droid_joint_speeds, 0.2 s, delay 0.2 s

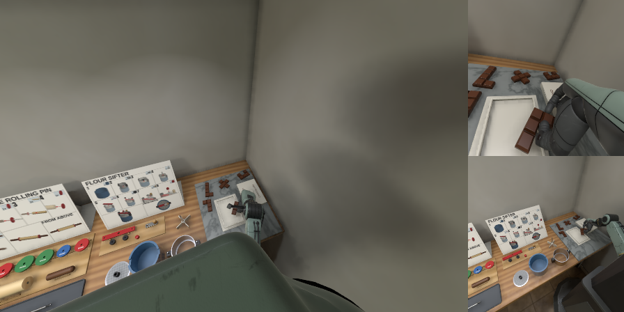R joints -61 -7 109 7 -65 13, 249 433 59, -22 14 -97, 61 80 -2, 10, tips 22 35 130, 24 73 131, 8 55 76, -13 51 68. Torso joints 796. Base. Head 67 47. Camera 61 73 916, 26 62 -74, 92 -38 0

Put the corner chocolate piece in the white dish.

[-0.18, 0.42, -0.60, 0.60, -0.18, -0.96, 1.00, 0.000, 0.000, 0.000, 0.000, 0.000, 0.000, 0.000, 0.000, 0.000, 0.000, 0.000, 0.000, 0.000, 0.000, 0.000, 0.00, 0.00, 0.00]
